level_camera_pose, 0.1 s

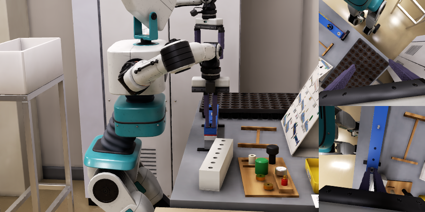R 168 511 1686, 0 100 0, 99 0 -14, 12. L 217 353 2244, 0 100 0, -65 0 76, 128. Base. Camera 615, -1 25 97, 100 3 0
R542628672500600500599500486012 L554588811500600500435500576128 B500500500

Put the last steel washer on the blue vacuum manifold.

hold
